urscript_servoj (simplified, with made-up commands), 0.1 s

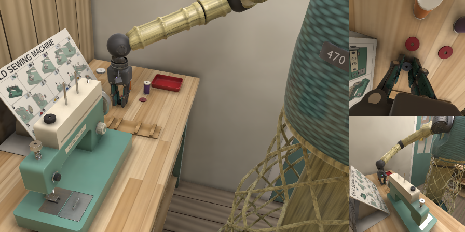R joints 129 126 29 103 61 71 -57, 308 -729 20, 0 0 -100, -78 63 0, 23. Torso joints 847. Base. Camera 634 266 694, -41 -70 -58, -89 45 9
servoj([2.2558, 2.1942, 0.5085, 1.8029, 1.0646, 1.2378, -0.9865])
rq_move(203)
set_torso([0.847])
set_base([0.000, 0.000, 0.0000])

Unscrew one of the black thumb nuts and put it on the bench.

servoj([2.2564, 2.1943, 0.5072, 1.8032, 1.0638, 1.2371, -0.9856])
rq_move(176)
